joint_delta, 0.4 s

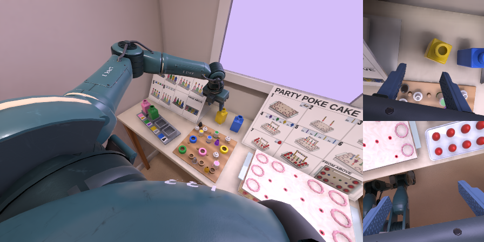R joints 98 87 -72 127 -73 110 -137, 300 -361 293, 0 0 -100, 0 -100 0, 110. L joints 95 40 -107 85 -99 62 -137, 592 216 133, 33 -4 -94, -11 -99 0, 57. Torso joints 404. Base. Head 38 46. Camera 93 49 533, 55 43 -72, 62 -79 0

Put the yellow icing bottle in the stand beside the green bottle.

L466438519404537470359500 B500500500 E499500
